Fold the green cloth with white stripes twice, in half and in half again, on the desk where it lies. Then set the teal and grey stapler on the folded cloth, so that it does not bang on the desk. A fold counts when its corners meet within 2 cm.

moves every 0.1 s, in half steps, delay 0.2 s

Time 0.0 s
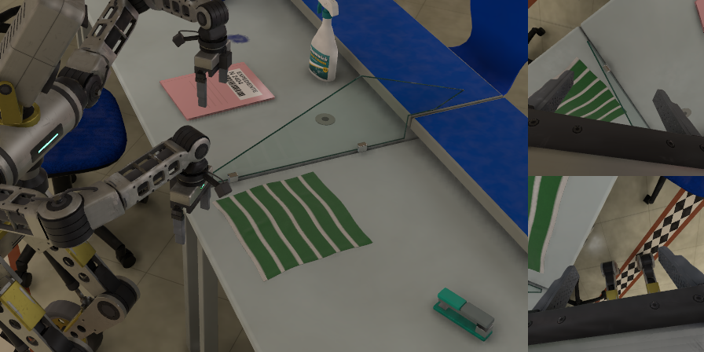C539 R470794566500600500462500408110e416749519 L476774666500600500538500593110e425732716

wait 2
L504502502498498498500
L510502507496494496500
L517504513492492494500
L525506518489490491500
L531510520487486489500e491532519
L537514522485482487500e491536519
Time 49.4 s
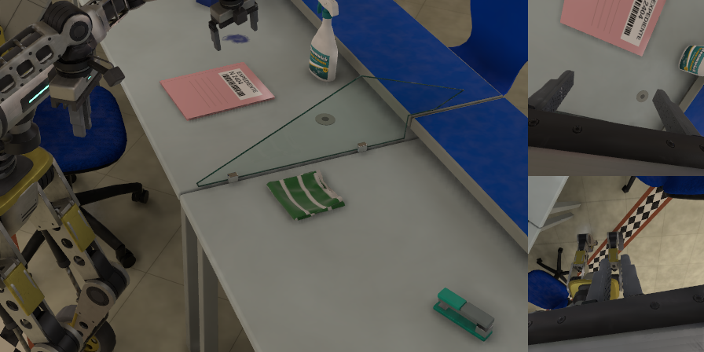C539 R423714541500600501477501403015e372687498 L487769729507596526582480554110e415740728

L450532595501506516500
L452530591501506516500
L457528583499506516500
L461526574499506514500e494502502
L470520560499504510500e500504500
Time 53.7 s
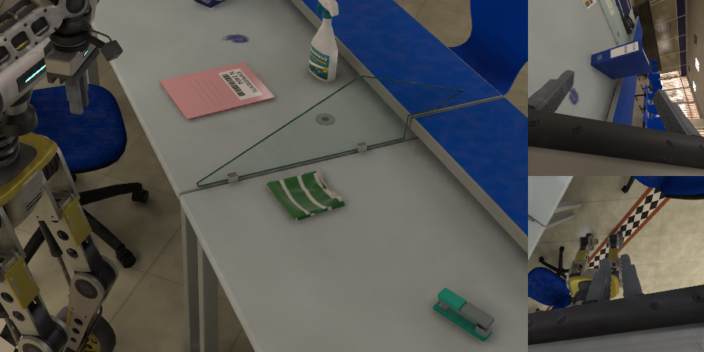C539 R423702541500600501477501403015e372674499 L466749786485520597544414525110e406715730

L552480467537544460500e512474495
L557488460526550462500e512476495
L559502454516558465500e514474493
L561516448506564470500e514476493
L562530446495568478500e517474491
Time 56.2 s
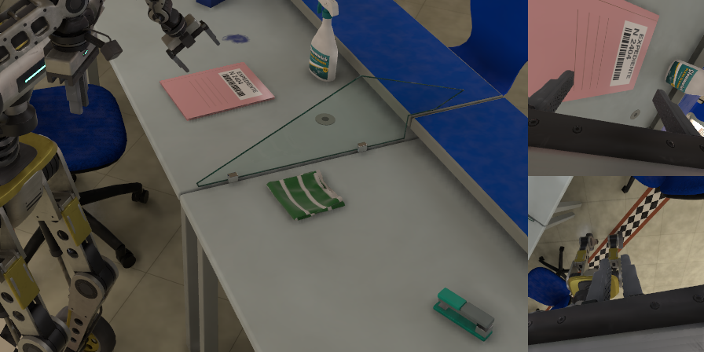C539 R423702541500600501477501403015e372674499 L463804760550583525574444537110e425692719

L500526500498500500460
L500554500498500500460
L500570500500500500460
L500572500500498500460
L500572498500498502460
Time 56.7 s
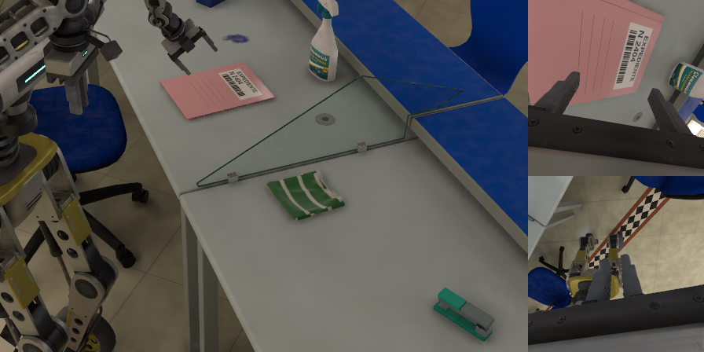C539 R423702541500600501477501403015e372674499 L463811760550583525574444537070e425701722

L500570500500500502460
L500562500500500500470
L500550500
L500538500
L500528500
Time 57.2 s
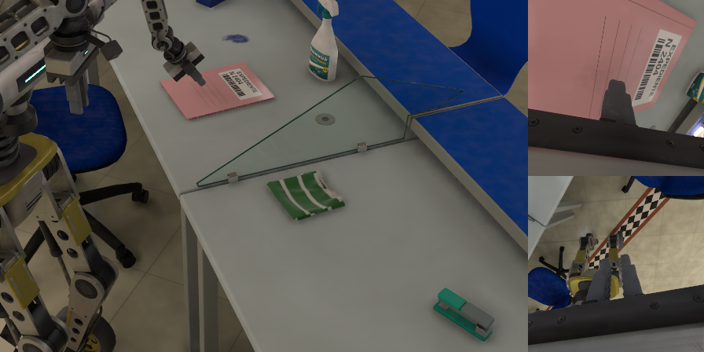C539 R423702541500600501477501403015e372674499 L464831759550583525574445538000e425717725

L500516500
hold
hold
L486508493
L473508486
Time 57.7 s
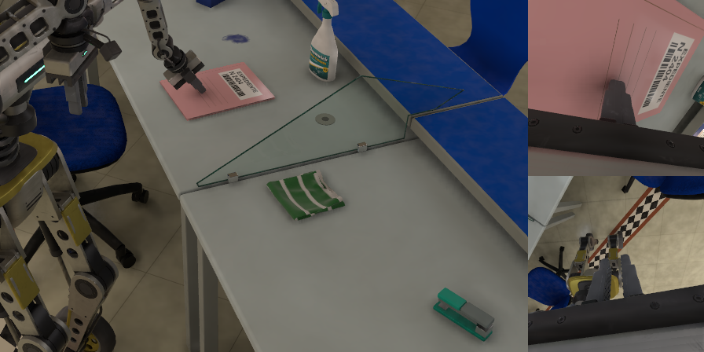C539 R423702541500600501477501403015e372674498 L464834759550583525574444538000e424720725

L461508479
L459508479
L457508479
L463508482
L475508486
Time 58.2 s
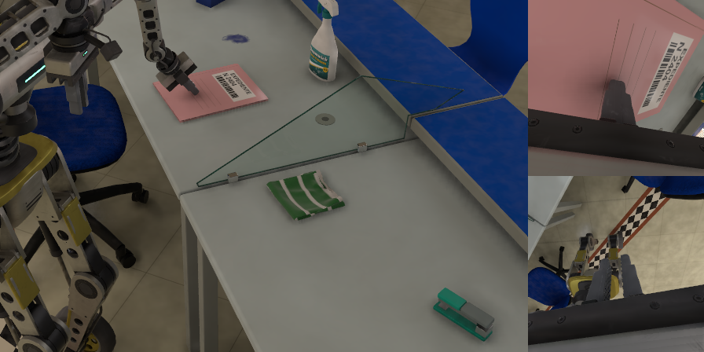C539 R423702541500600501477501403015e372674499 L456833756551582526573443538000e424718725

hold
hold
hold
L475508486
L451508475
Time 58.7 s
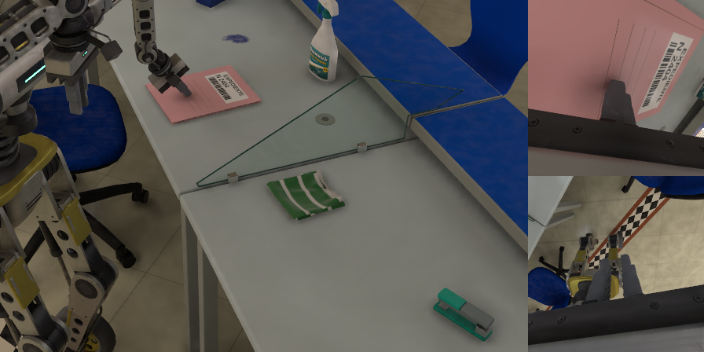C539 R423702541500600501477501403015e372674499 L453833754551582526573443537000e424718725

L440508468
L438508468
L436508468
L436508468
L440508468
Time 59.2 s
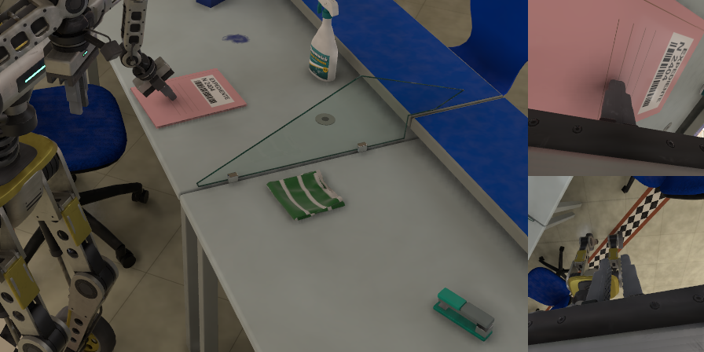C539 R423702541500600501477501403015e372674499 L439833747550583526573444538000e424718725

L442508470
L450508475
L461508479
L477508487
hold
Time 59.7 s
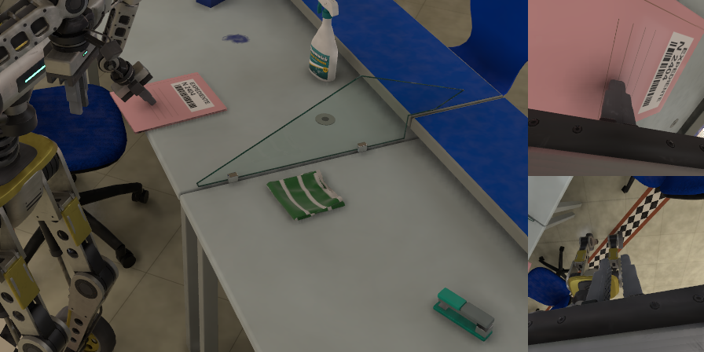C539 R423702541500600501477501403015e372674499 L426833741551582526573443537000e423721726

L492508496
hold
L492504496
L492480496
L494452496500500500500
L477442487507500490500
L451454475511500479500
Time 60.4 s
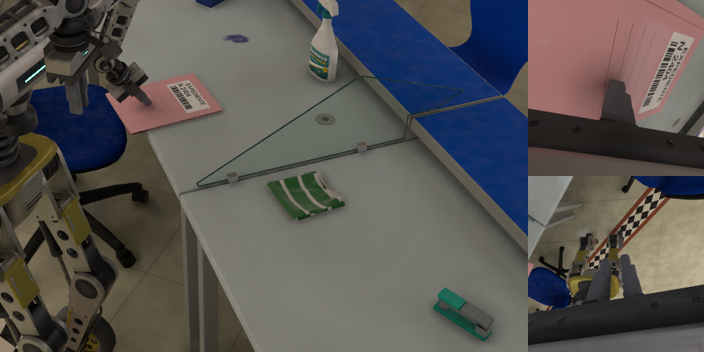C539 R423702542500600501477501403015e372674499 L424831740550583525574444538000e424717725

L432476468514500471500
L424492463516500467500
L422498459516500467500
L422498461516500465500
L432504466518500465500
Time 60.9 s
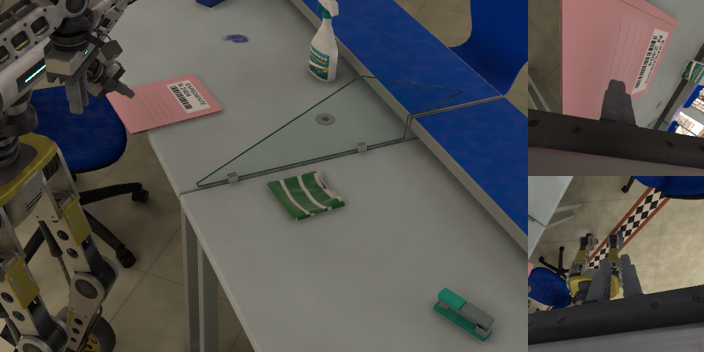C539 R423702541500600501477501403015e372674499 L409822732566567534559426531000e416734727

L446512470518500467500e415588483
L471522482516500467500e407562484
L488530495516500467500e407546482
L498534500518500467500e411544474
L500534500518500469500e420548465
